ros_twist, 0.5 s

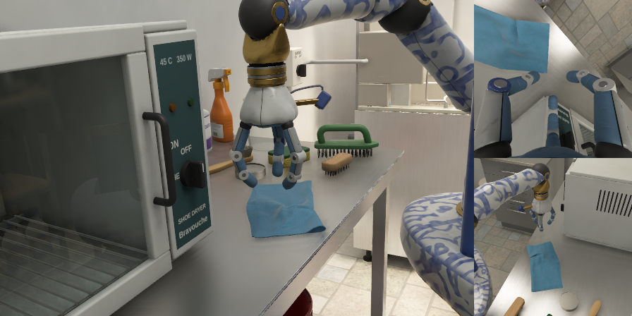R -18 513 119, 0 0 -100, -85 53 0, 50, tips 0 -33 146, 29 17 146, -28 16 146. Camera -704 714 374, 93 -20 -30, -23 -97 -7

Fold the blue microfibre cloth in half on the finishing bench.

finished: true
